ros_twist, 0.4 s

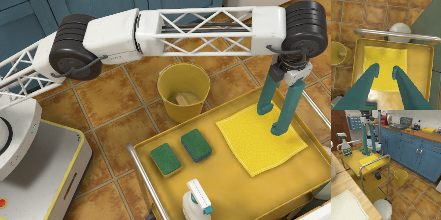R 1112 224 935, 3 4 -100, 70 -71 -1, 48. Camera 1022 -369 1963, -19 45 -87, 95 32 -5

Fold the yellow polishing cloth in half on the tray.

twist: {linear: {x: 0.105, y: -0.110, z: -0.119}, angular: {x: 0.00, y: -0.02, z: 0.06}}
gripper: {position: 0.048}
